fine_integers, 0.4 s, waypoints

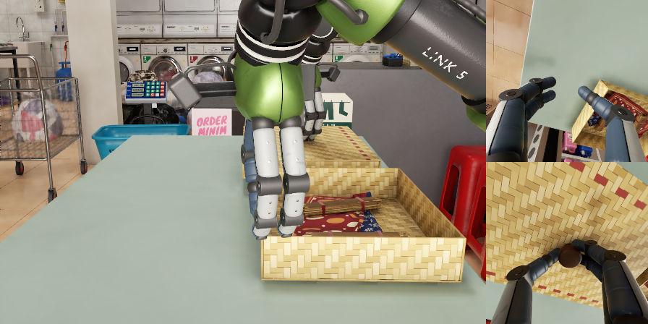R 696 -100 876, -3 2 -100, -89 46 4, 14, tips 0 -15 144, 12 15 146, -12 17 146. L 455 449 922, 0 0 -100, 72 -70 0, 33, tips 0 26 145, 12 -25 146, -12 -24 146. Base. Camera 223 842 1088, 53 -81 -25, -84 -55 -1
69592,-10050,87598,16241,-26686,-483,1364,0,-1469,14387,1152,1548,14639,-1151,1662,14587,45452,44888,92232,-28930,-12223,-15,3311,0,2567,14534,1152,-2479,14614,-1151,-2430,14631,0,0,0

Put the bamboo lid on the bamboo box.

67410,-6936,92925,16252,-26684,-511,0,0,-449,13965,1151,516,14254,-1151,930,14337,45452,44898,92217,-28932,-12223,-13,3290,0,2393,14530,1151,-2489,14608,-1151,-2441,14625,-30,37,3
